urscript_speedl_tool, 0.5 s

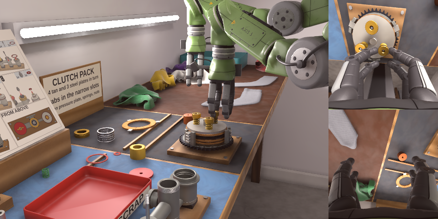R 107 250 1184, -1 100 0, -14 0 -99, 126, tips 18 -74 147, 18 74 147, -18 74 147, -18 -74 147. L 155 286 902, 0 100 0, 36 0 93, 21, tips 19 18 147, 18 -19 147, -18 -17 146, -18 18 146. Base. Camera 391, 0 29 96, 100 1 0

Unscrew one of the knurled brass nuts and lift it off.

speedl(in_tool([0.000, 0.000, 0.000, 0.00, 0.00, 0.00]), a=5) # right
rq_move(0) # right
set_thumb([0.000, 0.000, 0.000]) # right
set_index([0.000, 0.000, 0.000]) # right
set_middle([0.000, 0.000, 0.000]) # right
set_ring([0.000, 0.000, 0.000]) # right
speedl(in_tool([0.010, 0.025, -0.001, 0.00, 0.00, -1.48]), a=5) # left
rq_move(250) # left
set_thumb([-0.001, -0.032, -0.014]) # left
set_index([0.000, 0.042, -0.020]) # left
set_middle([0.000, 0.041, -0.019]) # left
set_ring([0.000, -0.039, -0.019]) # left
set_base([0.000, 0.000, 0.000])
